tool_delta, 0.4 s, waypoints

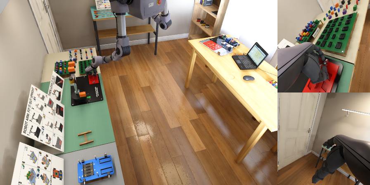R -98 700 2002, -50 86 11, -49 -38 78, 96, tips 15 -12 123, 26 105 124, 5 106 125, -16 106 122, -40 102 103. L -432 1109 1401, 5 100 -2, 93 -5 -37, 8, tips 16 -30 108, 22 -63 110, 5 -43 74, -11 -40 66, -27 -37 60. Base. Camera 1947, 0 69 73, 100 0 0

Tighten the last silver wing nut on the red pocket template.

R500500500 L501498499500498521499t500499499i501500500m500500500r500500499l500500500 B500500500
